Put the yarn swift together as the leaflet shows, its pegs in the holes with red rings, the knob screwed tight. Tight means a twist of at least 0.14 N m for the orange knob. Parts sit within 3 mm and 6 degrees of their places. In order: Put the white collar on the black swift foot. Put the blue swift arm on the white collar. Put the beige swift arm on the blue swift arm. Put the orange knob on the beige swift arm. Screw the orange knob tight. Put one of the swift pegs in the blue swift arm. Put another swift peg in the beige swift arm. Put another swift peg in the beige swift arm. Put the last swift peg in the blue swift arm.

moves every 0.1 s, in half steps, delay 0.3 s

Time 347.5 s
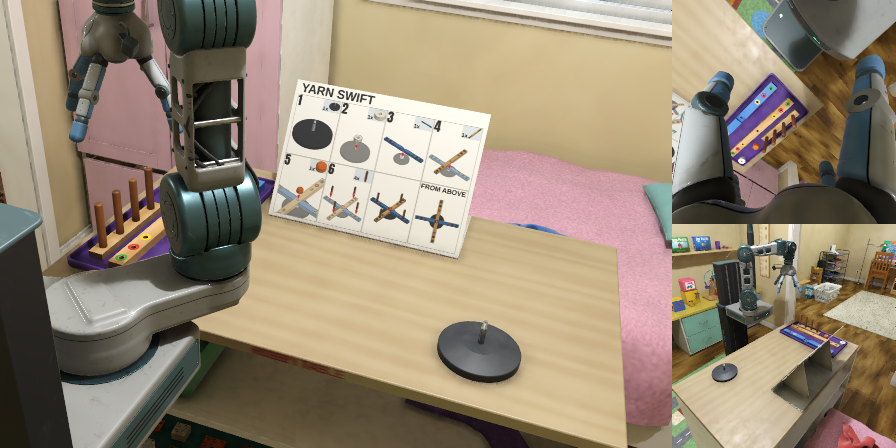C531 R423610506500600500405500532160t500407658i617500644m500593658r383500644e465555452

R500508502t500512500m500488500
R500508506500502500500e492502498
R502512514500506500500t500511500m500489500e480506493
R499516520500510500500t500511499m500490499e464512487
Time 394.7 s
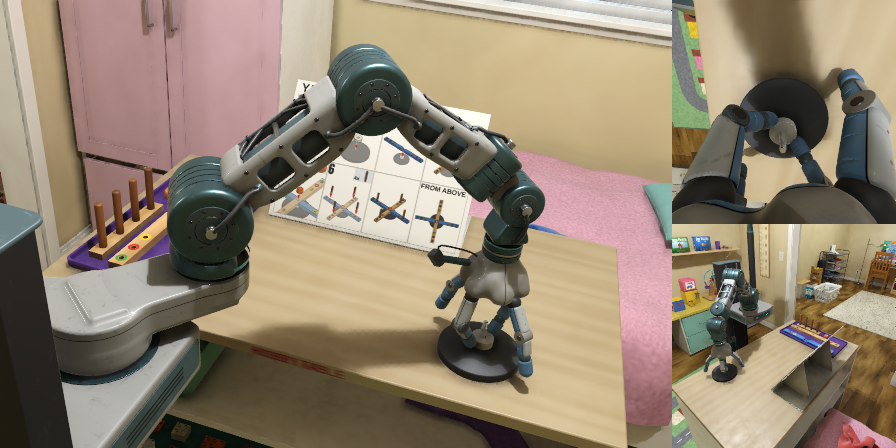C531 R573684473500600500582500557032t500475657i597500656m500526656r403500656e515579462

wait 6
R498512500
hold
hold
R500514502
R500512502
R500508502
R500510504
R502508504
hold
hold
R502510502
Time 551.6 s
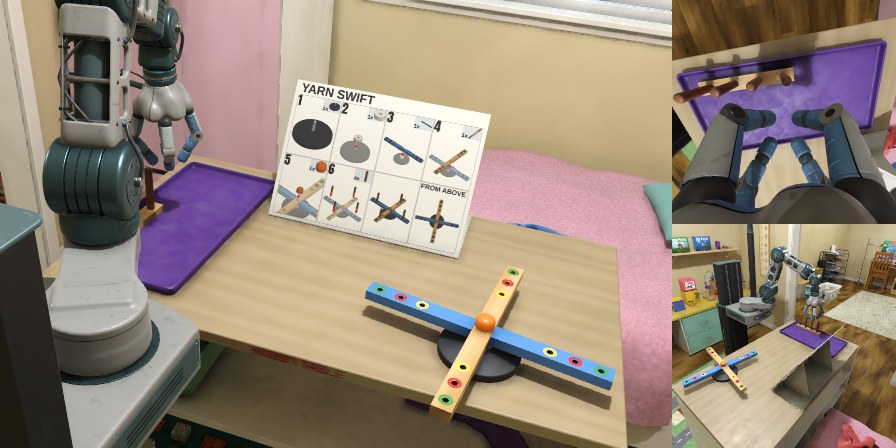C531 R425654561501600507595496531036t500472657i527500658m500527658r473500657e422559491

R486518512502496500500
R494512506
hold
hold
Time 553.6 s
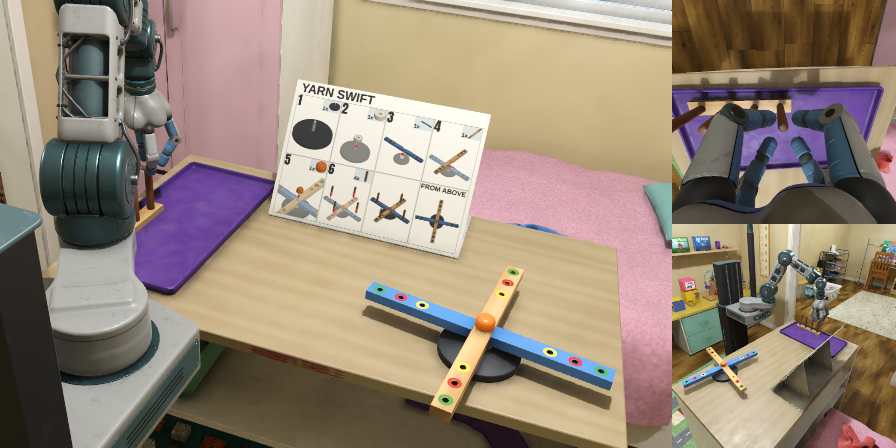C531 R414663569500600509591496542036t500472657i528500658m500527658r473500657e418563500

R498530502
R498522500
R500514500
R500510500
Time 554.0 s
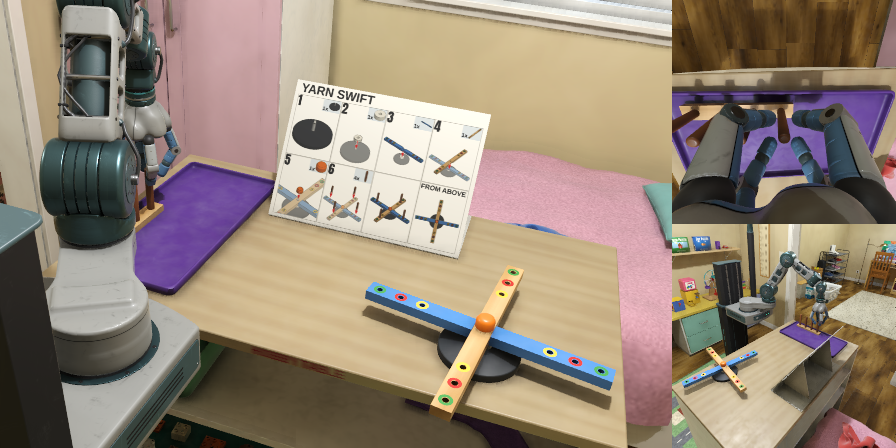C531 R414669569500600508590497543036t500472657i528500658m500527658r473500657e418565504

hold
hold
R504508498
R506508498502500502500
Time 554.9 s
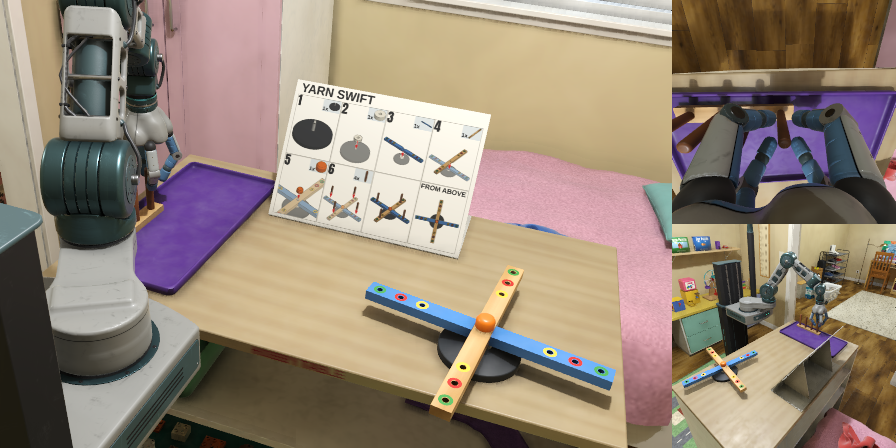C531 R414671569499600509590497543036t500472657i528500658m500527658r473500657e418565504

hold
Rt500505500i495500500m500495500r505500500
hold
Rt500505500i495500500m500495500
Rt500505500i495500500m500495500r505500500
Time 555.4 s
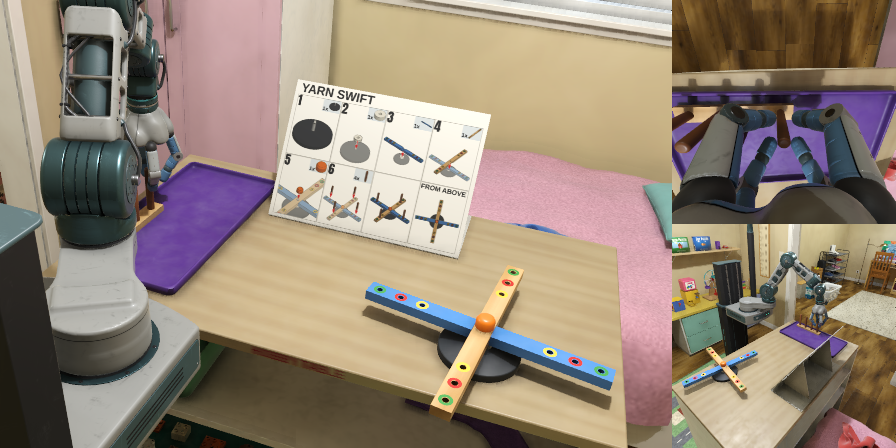C531 R415671569499600509590497543036t500472657i528500658m500527658r473500657e419565505

Rt500505500i495500500m500495500r505500500
Rt500505500i495500500m500495500r505500500
Rt500505500i495500500m500495500r505500500
Rt500505500i495500500m500495500r505500500
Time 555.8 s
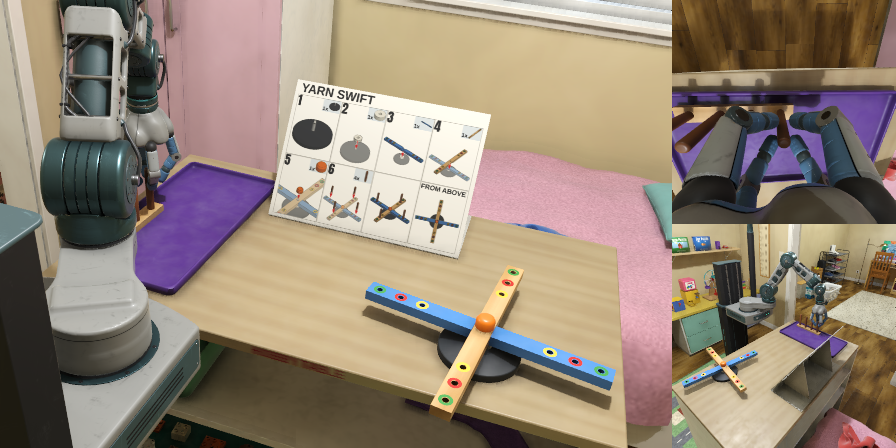C531 R415671569499600509590497543025t500478658i522500658m500522658r478500657e419565505

Rt500505500i495500500m500495500r505500500
Rt500501499i499500499m500498499r501500499
Rt500505497i492500496m500492496r507500496
Rt500510494i486500492m500485491r514500492
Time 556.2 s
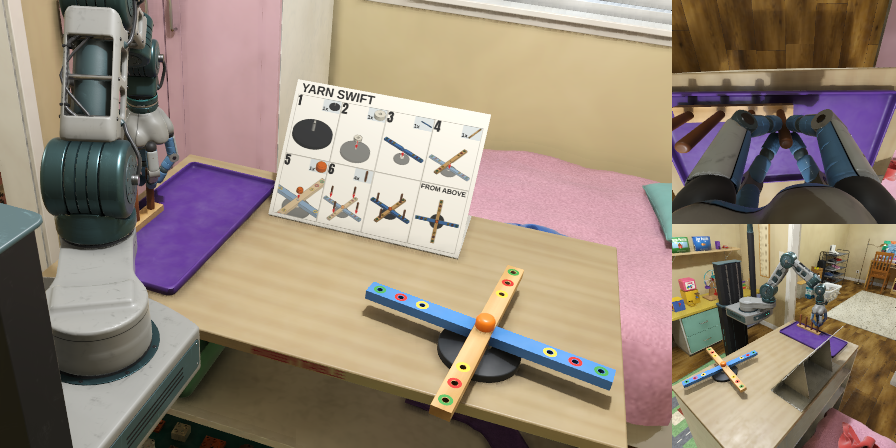C531 R415671569499600509590497543013t500484658i516500658m500517658r484500658e418565505

Rt500513493i481500490m500481489r519500490
Ri482500490r518500490
hold
hold
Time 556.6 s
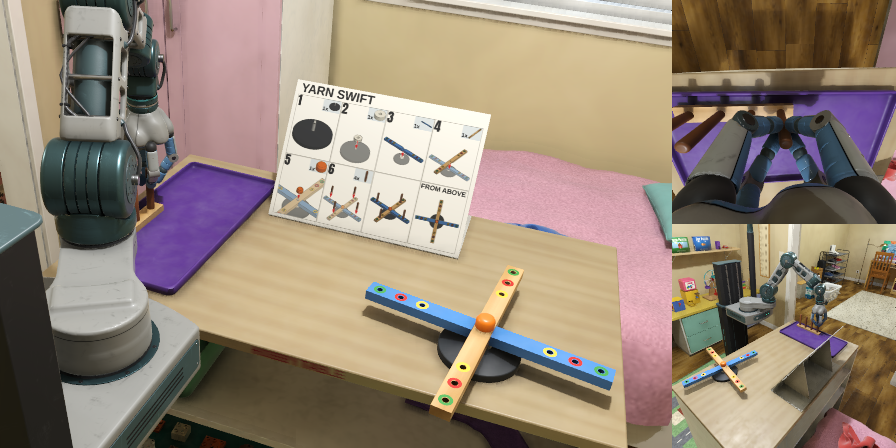C531 R415671569499600509590497543011t500485657i515500657m500515657r485500657e419565505

Rt500511494
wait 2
R502506500
R502504500
R500502500
R500502500
R500500498
R502498498
R502498500
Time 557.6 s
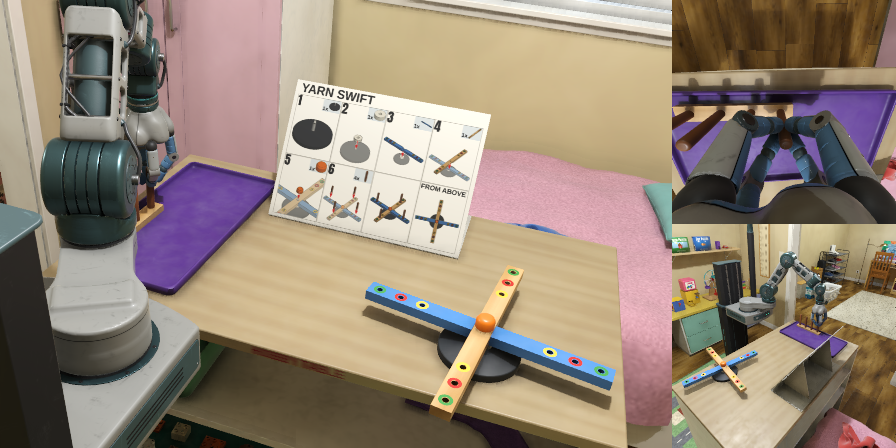C531 R415671569499600509590497543010t500486657i515500657m500515657r485500657e419565504

R500498502
R500498500
R500496498
R500496498
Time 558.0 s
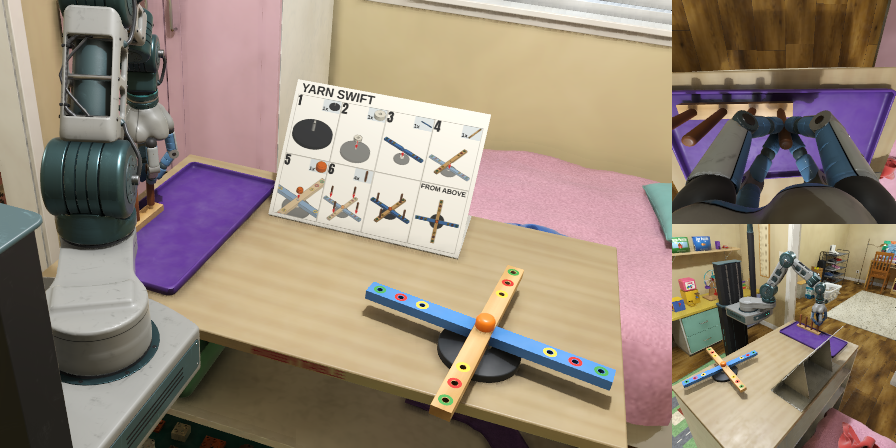C531 R415669569499600509590497543010t500486657i515500657m500515657r485500657e419565503

R500496500
R500500500
hold
hold
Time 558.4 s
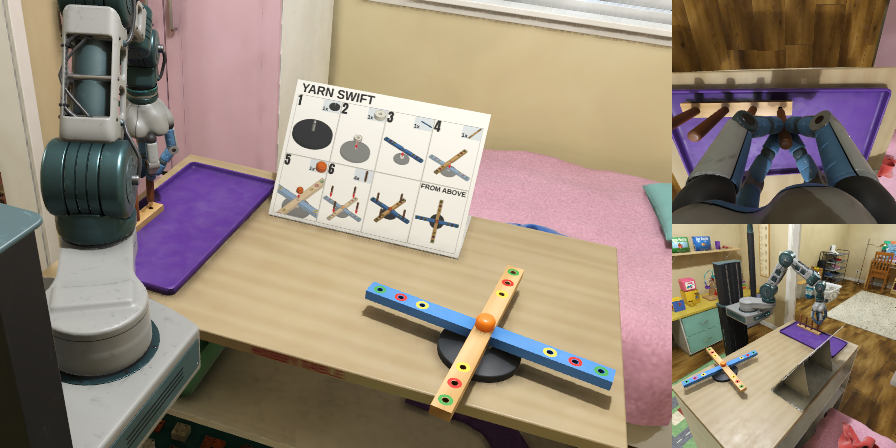C531 R415666569499600509590497543010t500486657i515500657m500515657r485500657e419564502

hold
R506504498
R512500496500502500500
R520492495500504500500
R526486495500504500500
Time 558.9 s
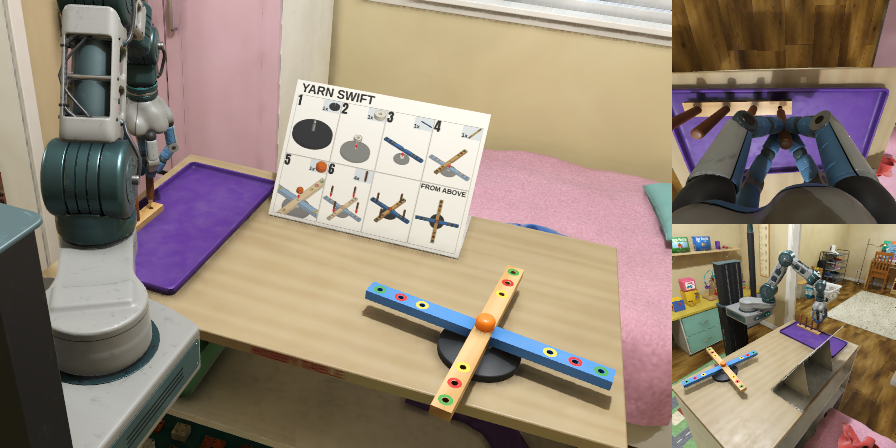C531 R415665569499600509590497543010t500486657i515500657m500515657r485500657e419564502

R538482489500506500500
R552480483500508500500
R567480474500510500500
R575480466500512500500
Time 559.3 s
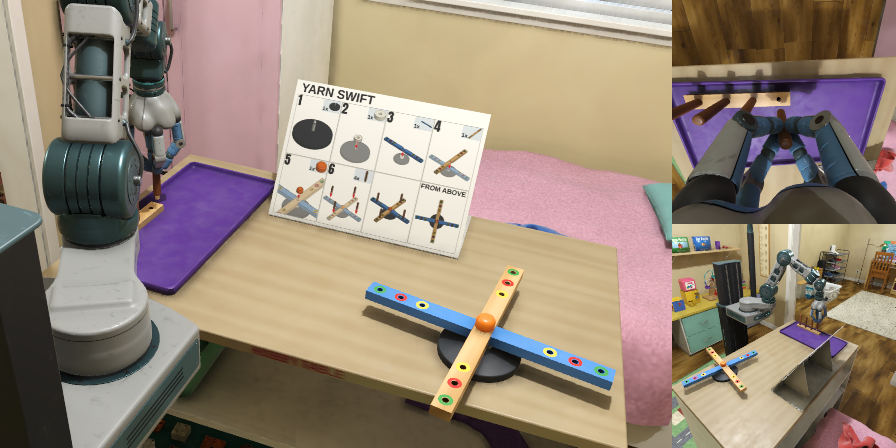C531 R420662568499600509591497540010t500486657i515500657m500515657r485500657e421562499

R583482458498516500500
R589484452498518500500
R595490452498518498500
R597494455500518498500
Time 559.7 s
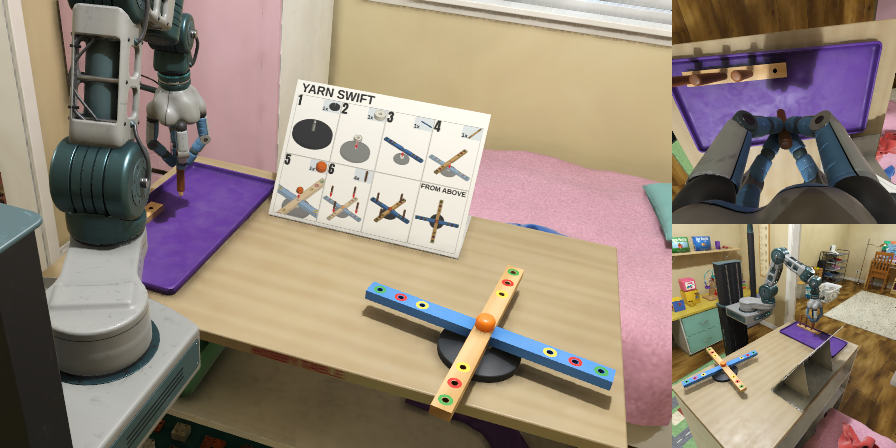C531 R434655561500600509594497533010t500486657i515500657m500515657r485500657e426559492

R593492454500520500500
R589488450498520500500
R587492444498520500500
R586500442500520500500
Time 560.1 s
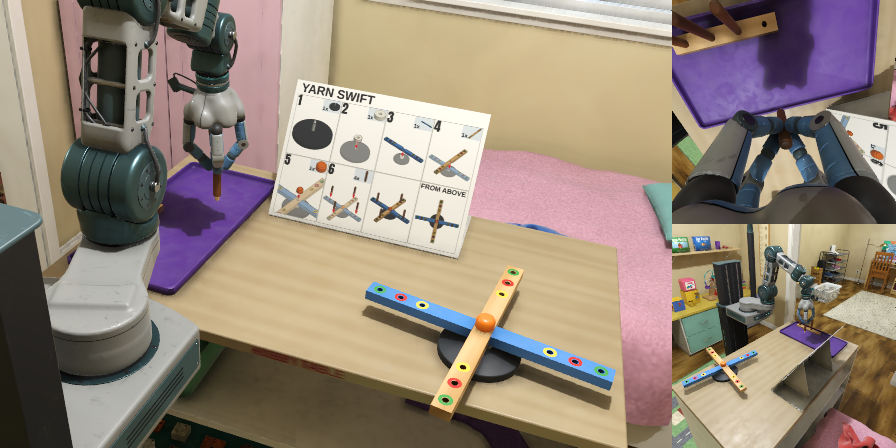C531 R455652551502600509598497519010t500486657i515500657m500515657r485500657e433557484

R588504442498520500500
R589504446498520500500
R589504446498520500500
R591506446500522498500
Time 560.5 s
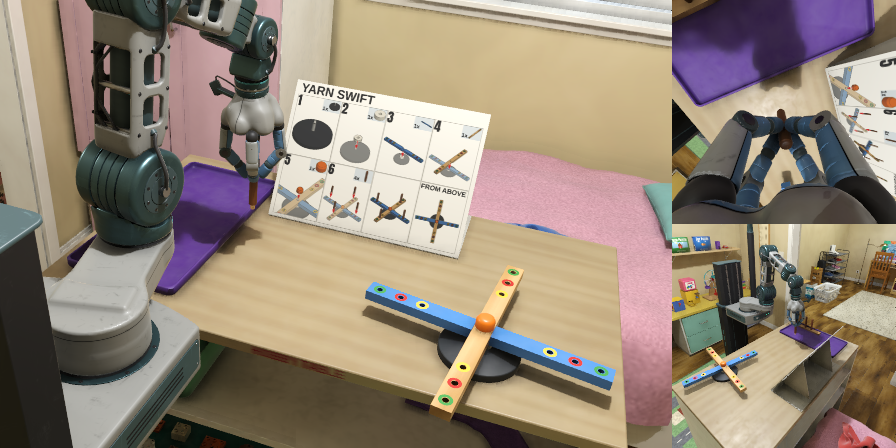C531 R474649539503600509600497504010t500486657i514500657m500515657r485500657e438555477

R593506446500522498500
R593506448500520500500
R591504446500520500500
R590504442500522498500
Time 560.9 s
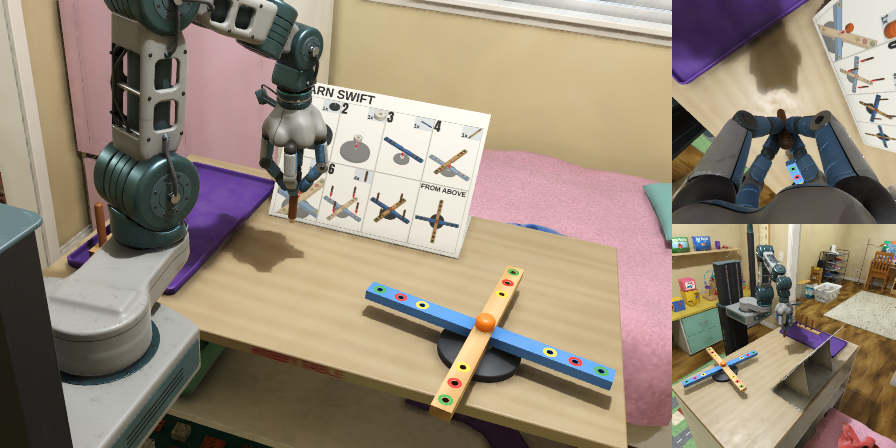C531 R493648527504600508599497489010t500486657i514500657m500515657r485500657e444555474

R588506440498522498500
R588508442498522500500
R590510442500520500500
R590508442500520498500
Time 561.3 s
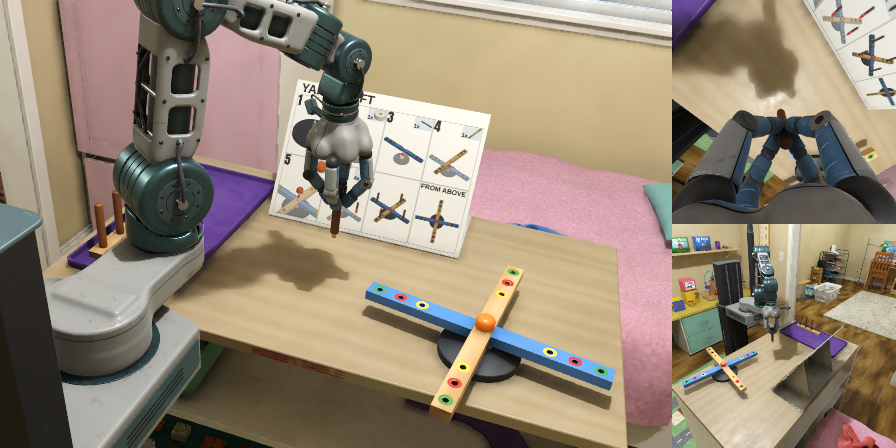C531 R513647515505600507596497473010t500486657i514500657m500515657r485500657e454556473

R590506442500520498500
R592506442500520500500
R592506440500520500500
R592506440500520498500
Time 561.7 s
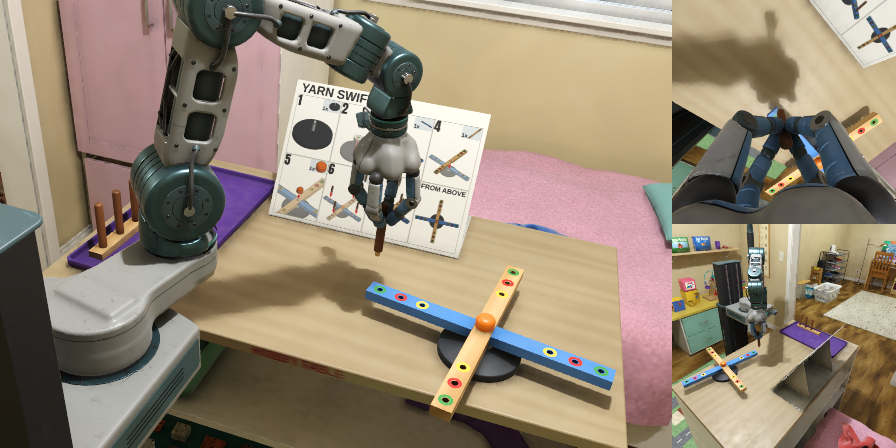C531 R532648503506600506591497459010t500486657i514500657m500515657r485500657e465557471

R590506442500518498500
R590506442500518498500
R589510444500518498500
R589512444500516498500t500510495m499481489
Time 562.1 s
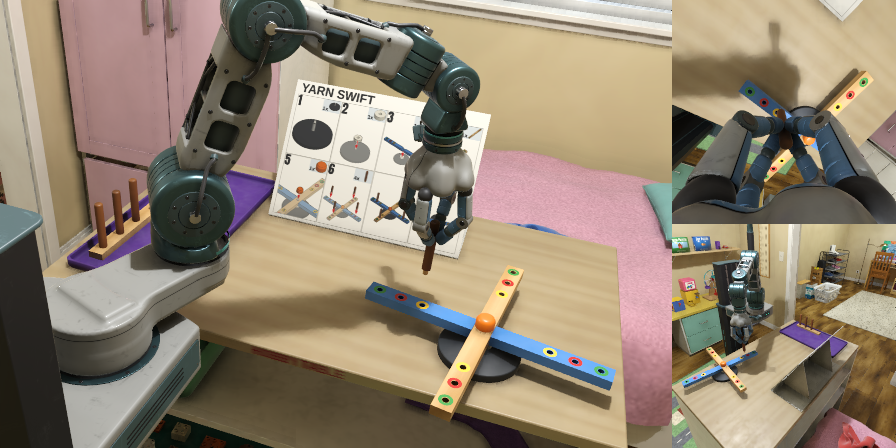C531 R552647490507600505584497446010t500486657i514500657m500515657r485500657e480560468

R589514444500516498500
R590516442500516500500
R588518442500516500500
R587520444500514498500
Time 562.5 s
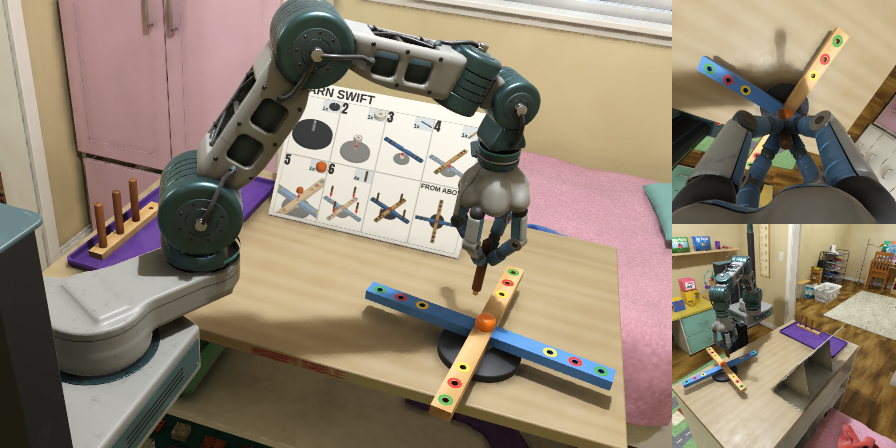C531 R571648477507600504577497436010t500486657i514500657m500515657r485500657e495565463

R581518448500512498500
R573520452500510498500
R561526460502510498500
R551532467502508498500
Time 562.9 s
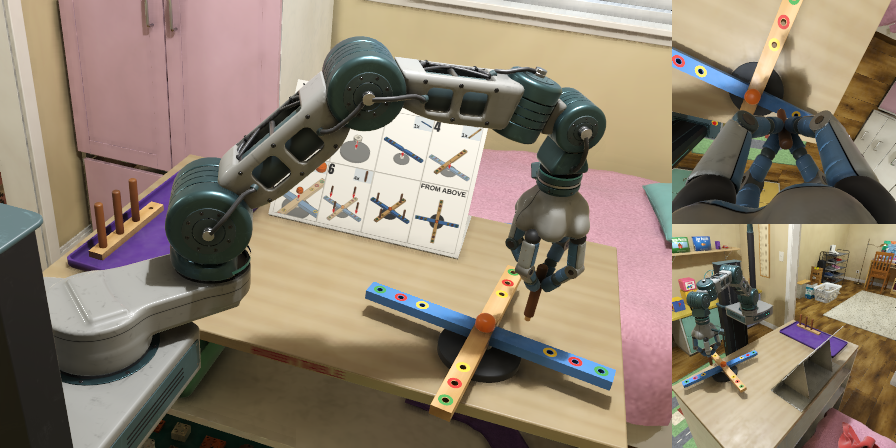C531 R590650465507600503569497428010t500486657i514500657m500515657r485500657e512575457

R539532475500504498500
R530530483500502498500
R520524489500502498500
R512518492
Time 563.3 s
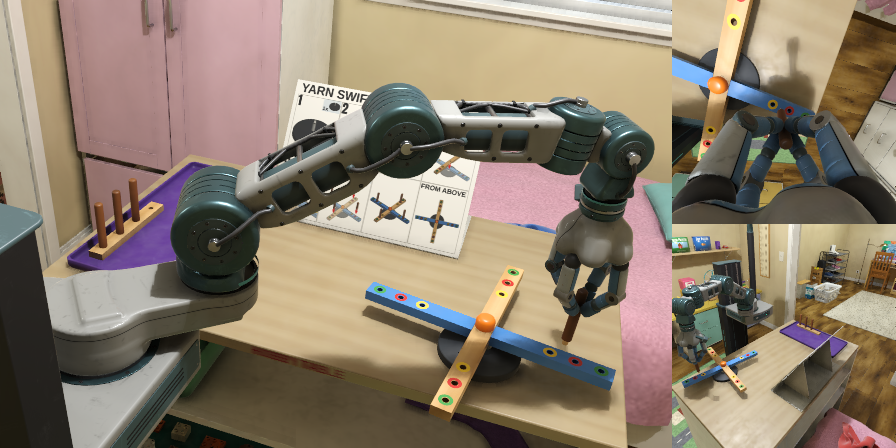C531 R603654457508600503564497423010t500486657i514500657m500515657r485500657e525587449

hold
hold
R500508500
hold
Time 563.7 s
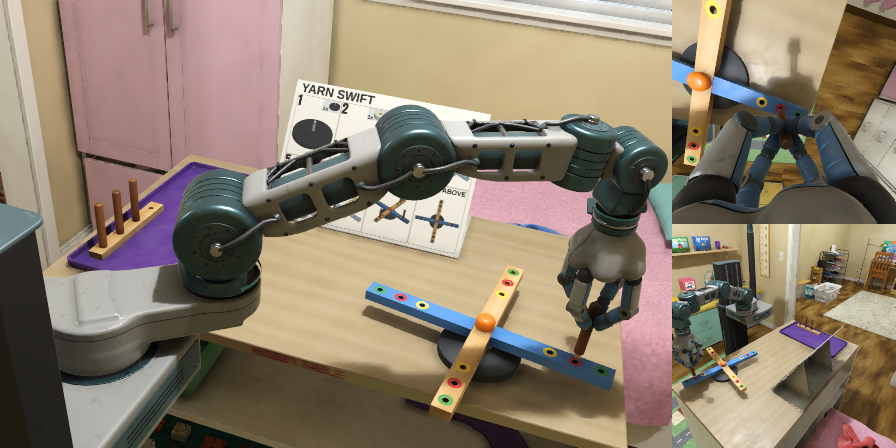C531 R606657454508600502563497423010t500486657i514500657m500515657r485500657e529593447

hold
R498508500500500498500
R498510500498500498500
R498512500
hold
R498512498
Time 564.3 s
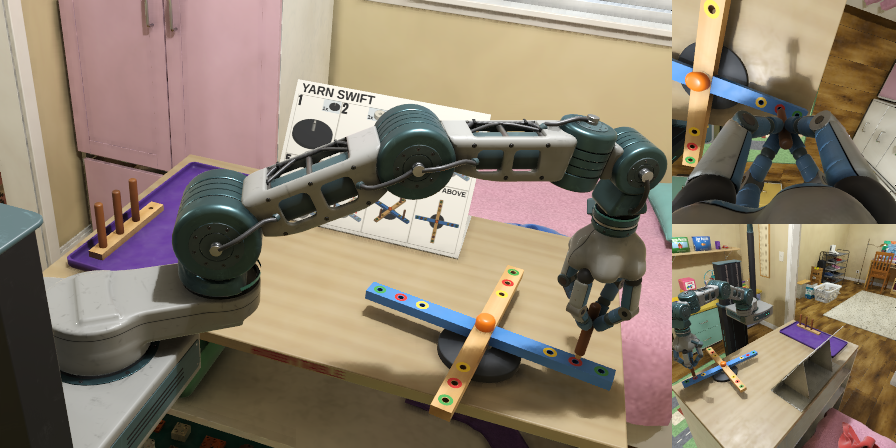C531 R607657454509600502563496423010t500486657i514500657m500515657r485500657e529592447

R498512500
hold
R500510500
R500512500
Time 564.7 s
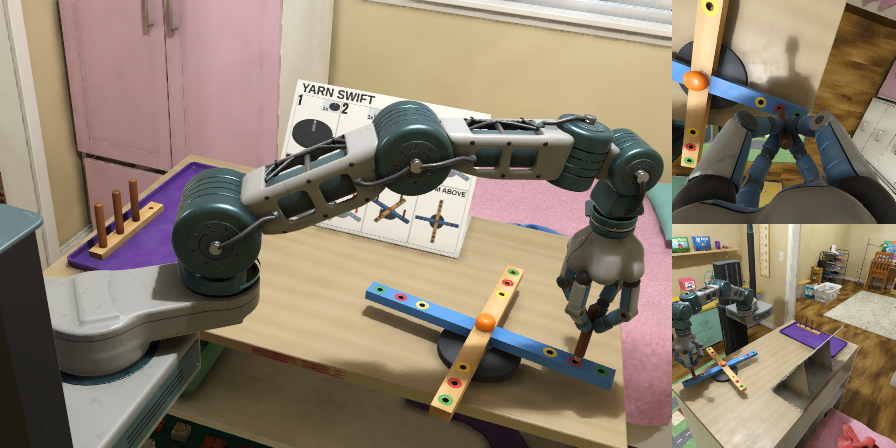C531 R606658454509600502563495423010t500486657i514500657m500515657r485500657e528592448

hold
R500512502
hold
R500512500
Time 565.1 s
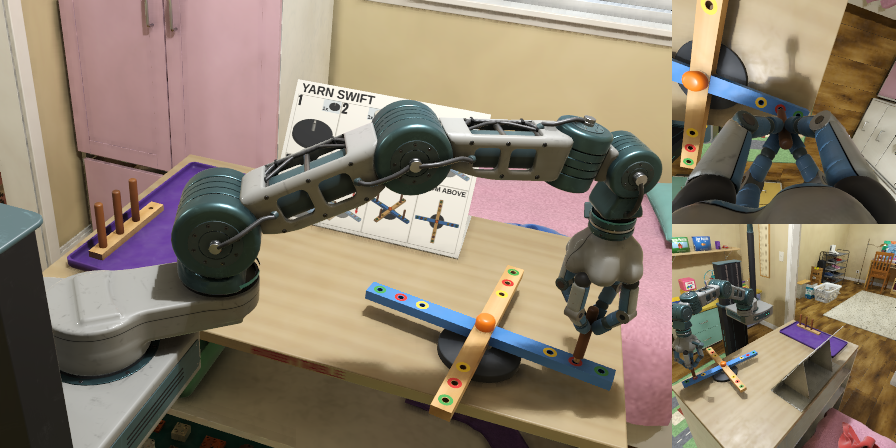C531 R606659454509600502563495423010t500486657i514500657m500515657r485500657e528592448

R500514500
R500514500
R500512500
R498512500
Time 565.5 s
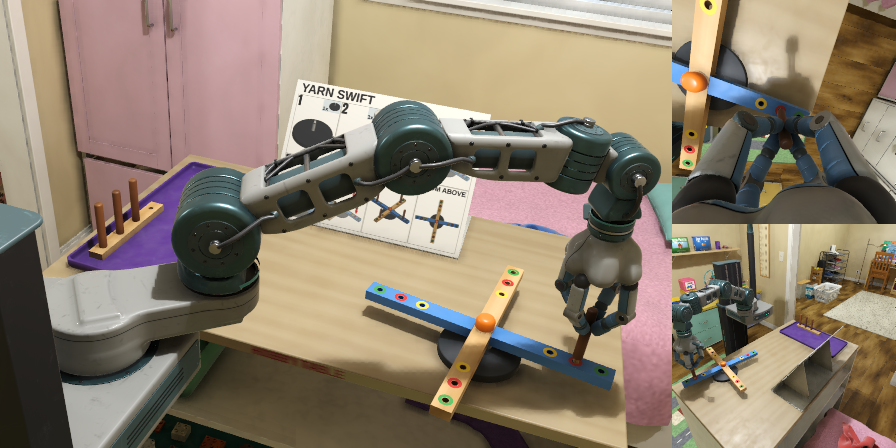C531 R606660454509600502563495423010t500486657i514500657m500515657r485500657e528592448

R498512500
hold
R500512500
R500514500
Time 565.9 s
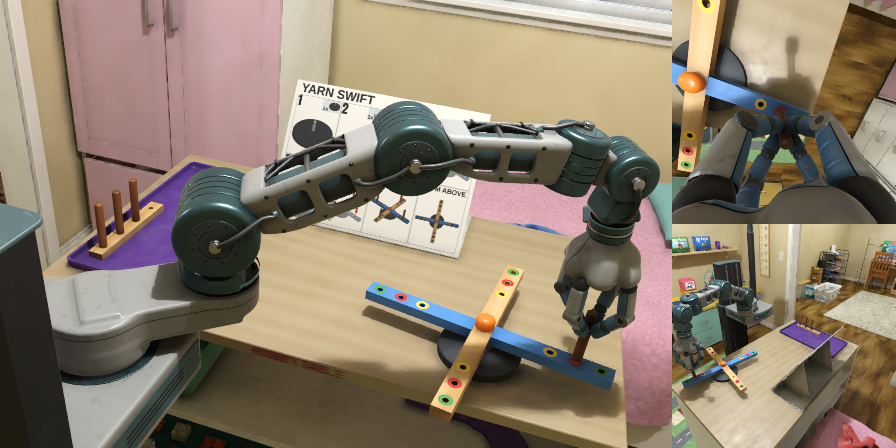C531 R606661454509600502563495423010t500486657i514500657m500515657r485500657e528592448

hold
R500510498
hold
hold
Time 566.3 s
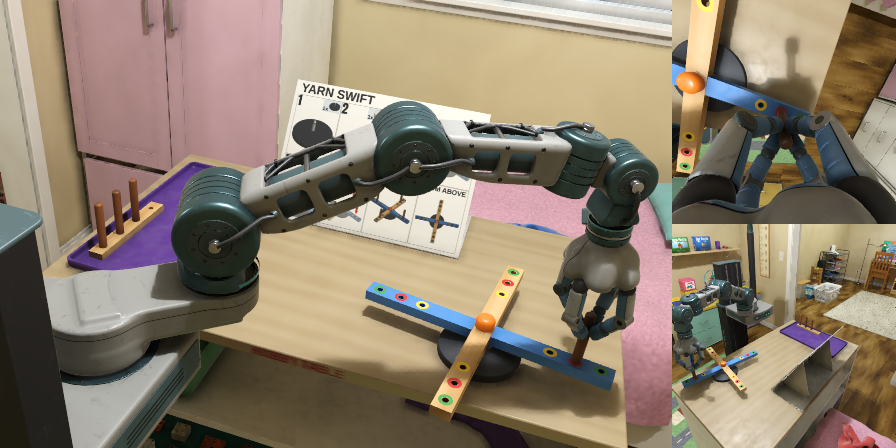C531 R606662454509600502563495423010t500486657i514500657m500515657r485500657e528592448

hold
hold
R500510502
R500512502
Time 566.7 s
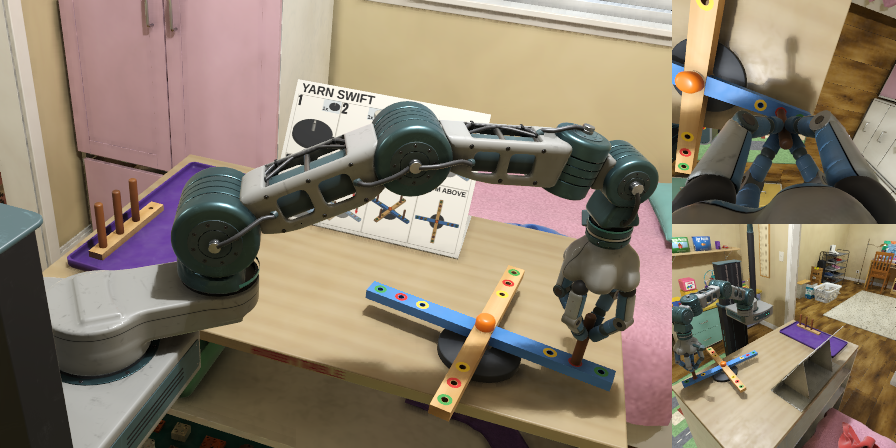C531 R606662454509600502563495423010t500486657i514500657m500515657r485500657e528592448

hold
hold
R498510500
hold
R500510500
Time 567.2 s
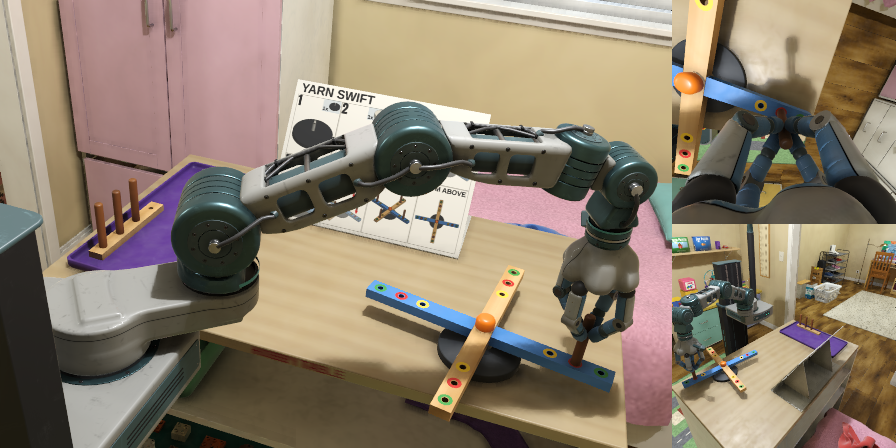C531 R606663454509600502563495423010t500486657i514500657m500515657r485500657e528592449

R500510498
hold
R498510498
hold
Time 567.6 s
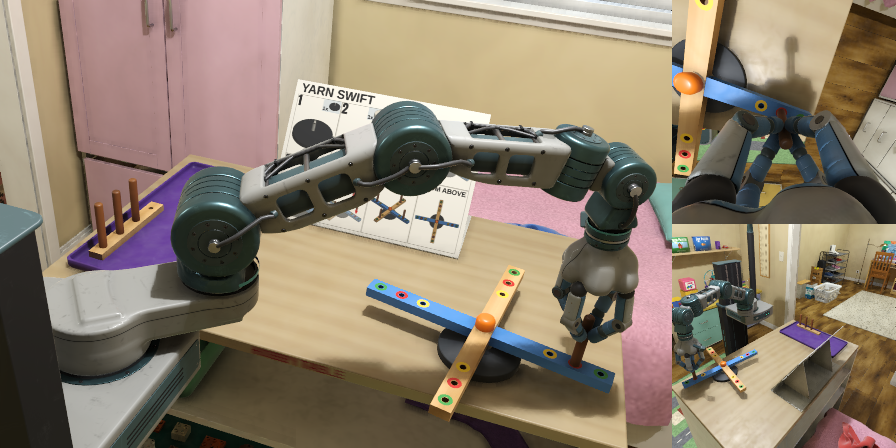C531 R606663454509600502563495423010t500486657i514500657m500515657r485500657e528592449

R500510500
hold
R500510502
R500510500t500509496i482499490m499481489
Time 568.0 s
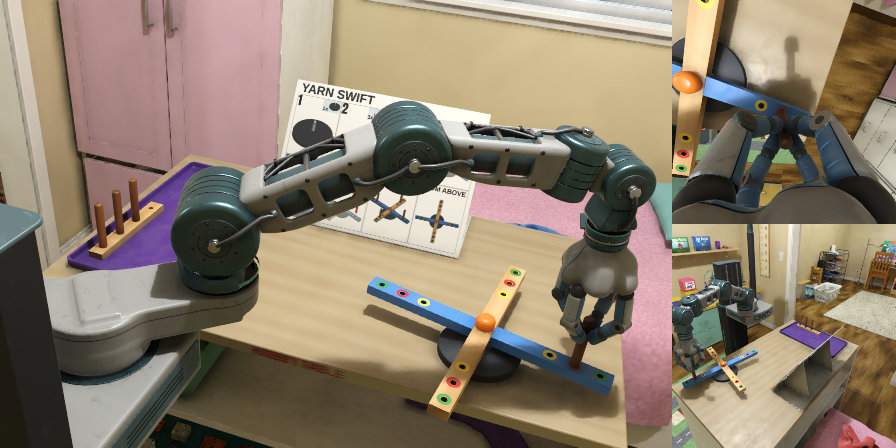C531 R606663454509600502563495423010t500486657i514500657m500515657r485500657e528592448

R500510500
hold
R500510500
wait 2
R500508500
R502506500
R502502500
R500498500
R498496500
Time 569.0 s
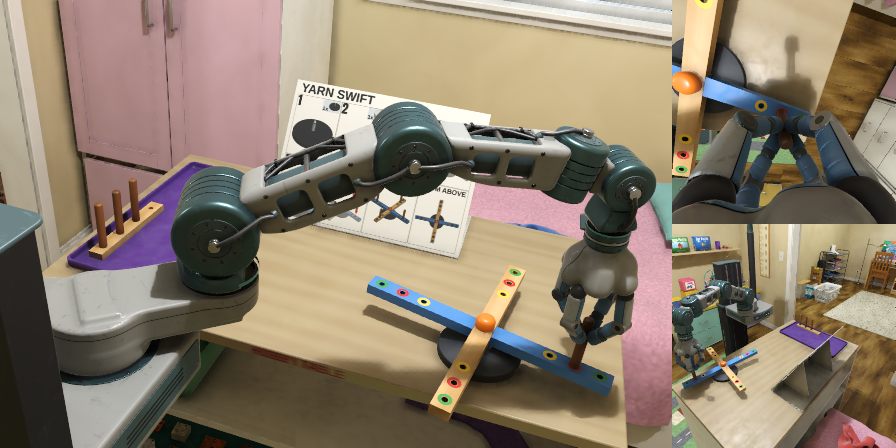C531 R606664454509600502563495423010t500486657i514500657m500515657r485500657e528592449

R500498500
R500498500
R500500500
R500502500
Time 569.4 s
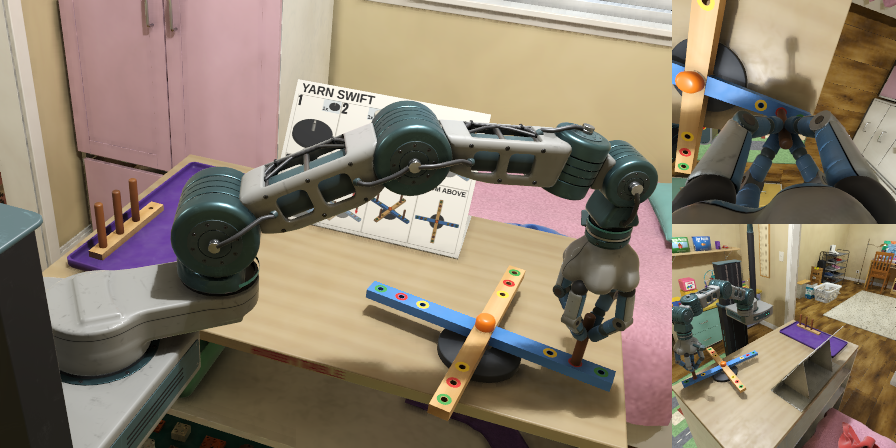C531 R606662454509600502563495423010t500486657i514500657m500515657r485500657e528592448

R500504502
hold
R500506500
R500506500
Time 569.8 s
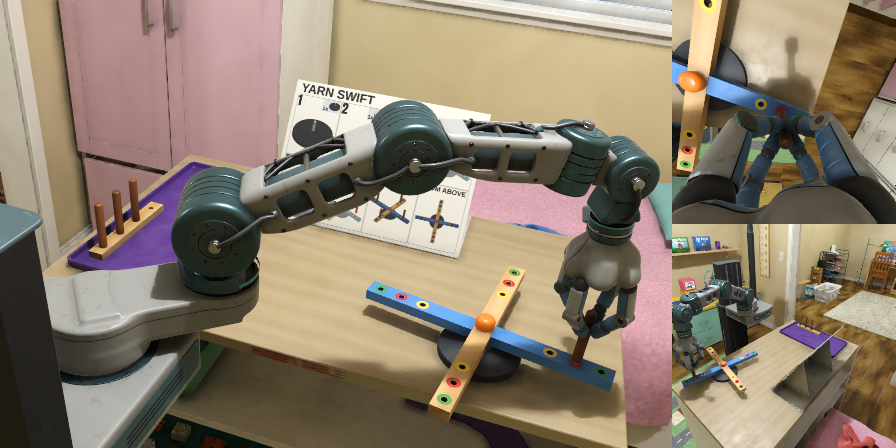C531 R606660454509600502563495423010t500486657i514500657m500515657r485500657e528592448

hold
hold
hold
Ri482499490m499481489r516499491
R500512500
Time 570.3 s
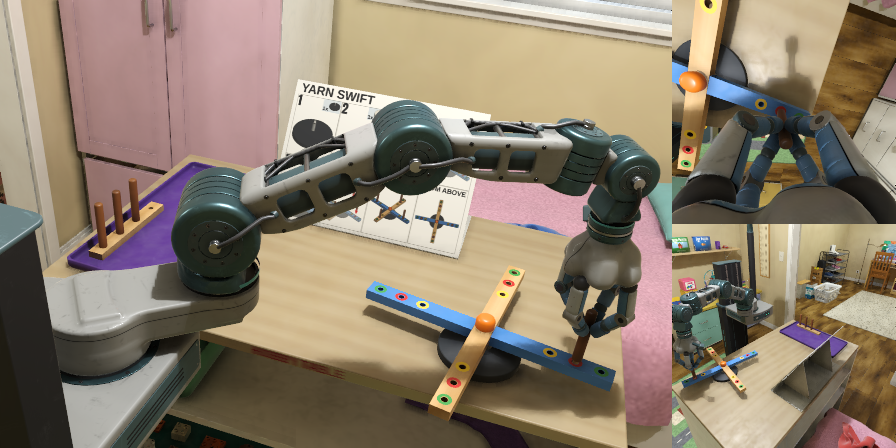C531 R606660454509600502563495423010t500486657i514500657m500515657r485500657e528592448

R500514502
R500514502
R500514500
R500514498
R500516498
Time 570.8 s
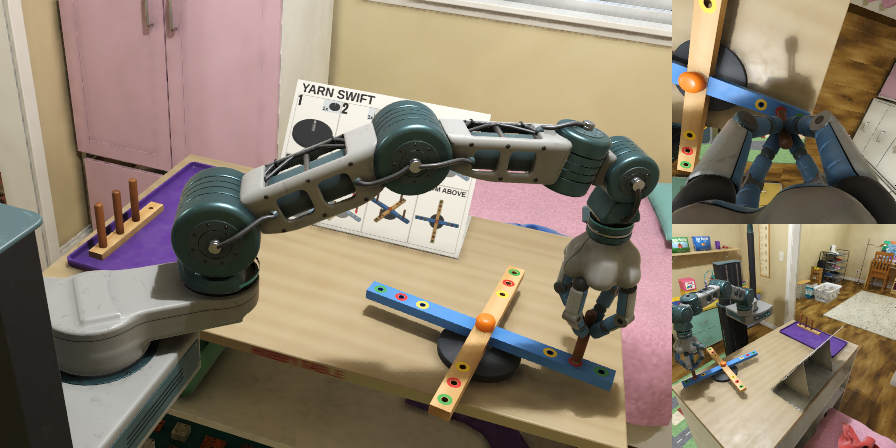C531 R606661454509600502563495423010t500486657i514500657m500515657r485500657e528592448

R500516500
R500516502
R500516500
R500516500
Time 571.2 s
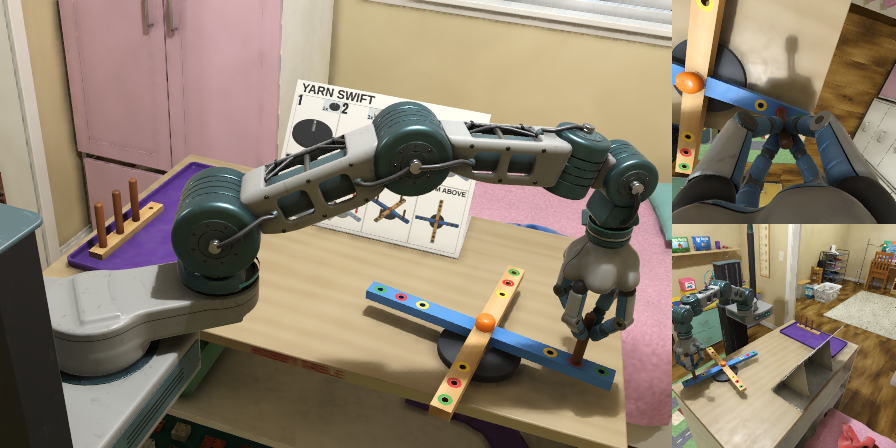C531 R606662454509600502563495423010t500486657i514500657m500515657r485500657e528592448

R500514500
hold
R498514500i482499490m499481489r516499491
Ri482499489m499481489r516499491
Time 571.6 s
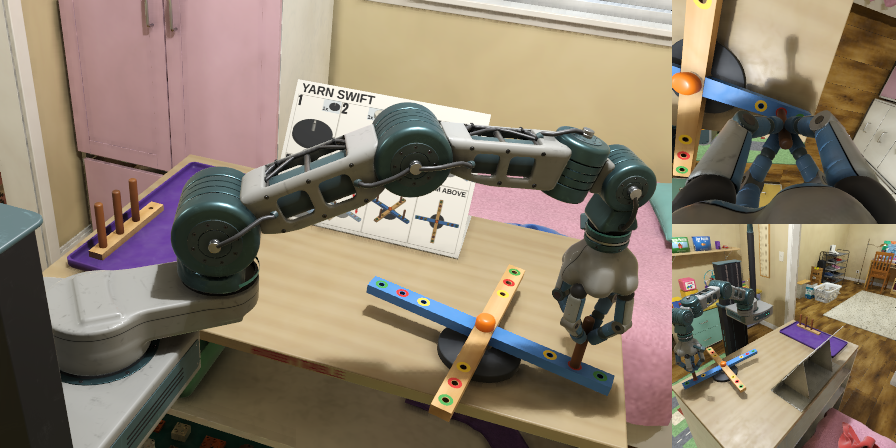C531 R606664454509600502563495423010t500486657i514500657m500515657r485500657e528593449

R498516500i482499489m499481489r516499491
Ri482499489m499481488r516499491
R500516500i482499490m499481489r516499491
R500518500i482499490m499481489r516499491
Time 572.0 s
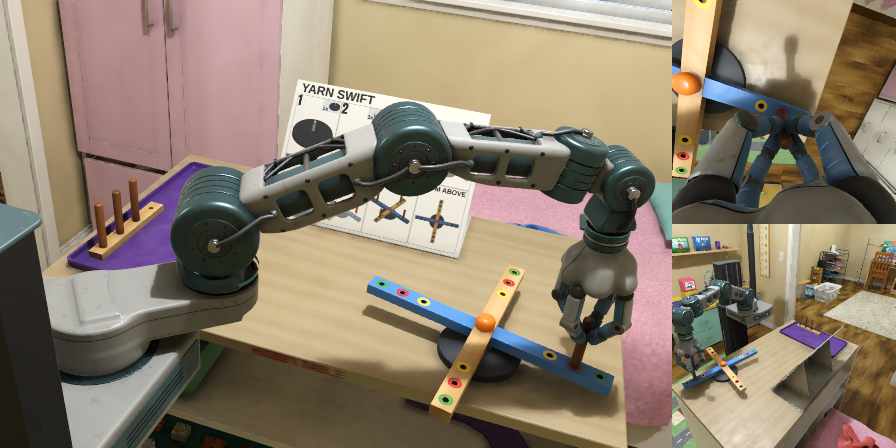C531 R606664454510600502563495423010t500486657i514500657m500515657r486500657e528592449

Ri482499490m499481489r516499491
R500502500500500500500i482499490m499481489r516499491
Ri482499490m499481489r516499491
Ri482499490m499481489r516499491
Ri482499490m499481489r516499491
R500508500i482499490m499481489r516499491
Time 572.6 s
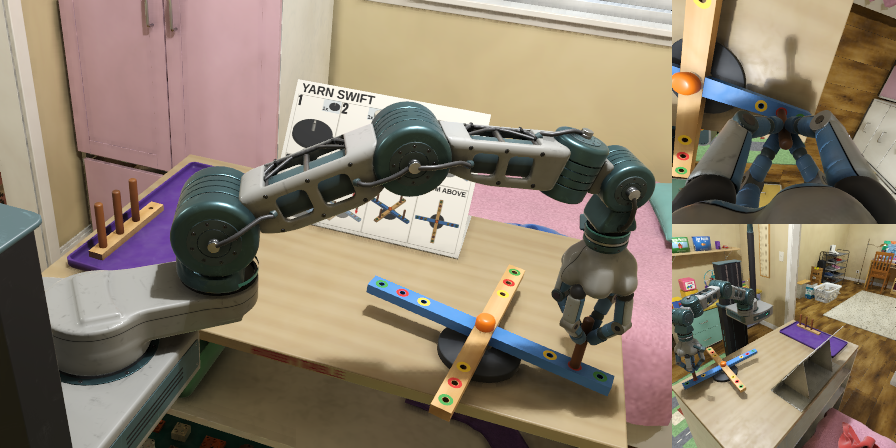C531 R606664454510600502563495423010t500486657i514500657m500515657r486500657e528592449

Ri482499490m499481489r516499491
Ri482499490m499481489r516498491
R498506500i482498490m499481489r516498491
R498504500i482498490m499481489r516498491
R500504500i482498490m499481489r516498491
R502502500t500510495i482498490m499481489r516498491
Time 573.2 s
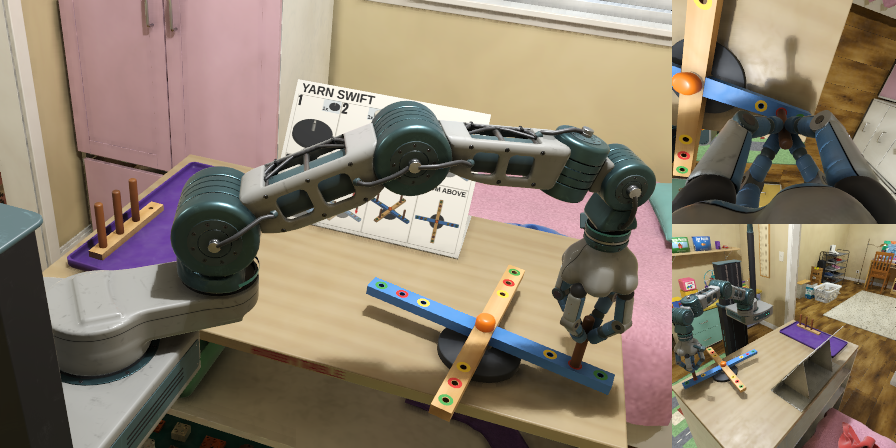C531 R606664454510600502563495423010t500486657i514500657m500515657r486500657e528592449

R500502500i482498490m499481489r516498491
R500502500i482498490m499481489r516498491
R500500500i482498490m499481489r516498491
R500500500i482498490m499481489r516498491
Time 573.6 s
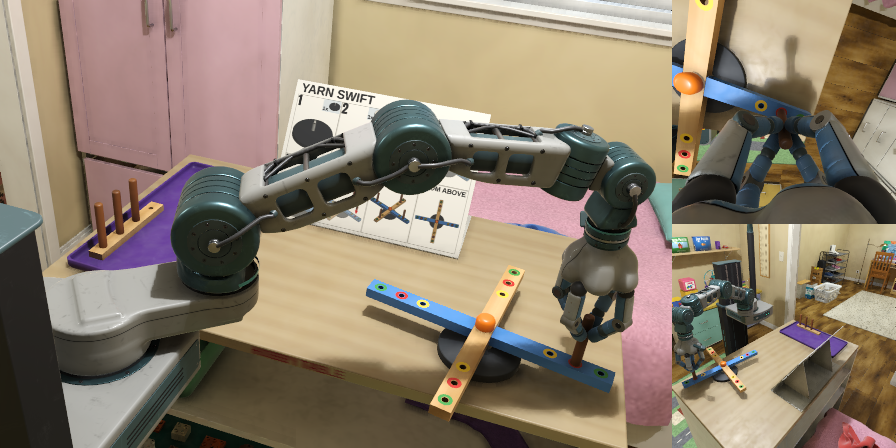C531 R606663454510600502563495423010t500486657i514500657m500515657r486500657e528592449

R500502500i482498490m499481489r516498491
Ri482498490m499481489r516498491
Ri482498490m499481489r516498491
Ri482498490m499481489r516498491
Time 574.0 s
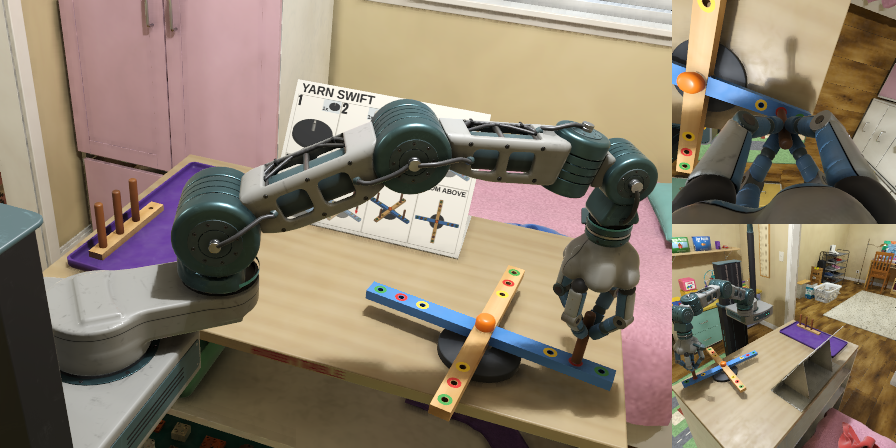C531 R606661454510600502563495423010t500486657i514500657m500515657r486500657e528591449

Ri482498490m499481489r516498491
Ri482498490m499481489r516498491
R500512500i482498490m499481489r516498491
R502514500i482498490m499481489r516498491
Ri482498490m499481489r516498491
Ri482498490m499481489r516498491
Ri482498490m499481489r516498491
